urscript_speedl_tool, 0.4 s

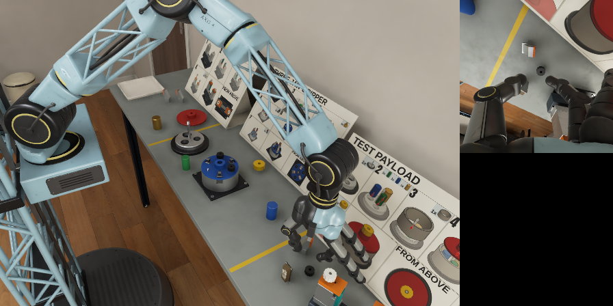R 201 700 520, -1 100 0, 88 1 -47, 37, tips 0 -31 176, 30 125 157, 0 29 178, -30 125 157. Camera 784, 0 61 79, 100 0 0

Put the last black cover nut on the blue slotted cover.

speedl(in_tool([-0.013, 0.024, 0.043, 0.00, 0.00, -0.05]), a=5)
rq_move(193)
set_thumb([0.000, 0.000, 0.000])
set_index([0.000, 0.000, 0.000])
set_middle([0.000, 0.000, 0.000])
set_ring([0.000, 0.000, 0.000])
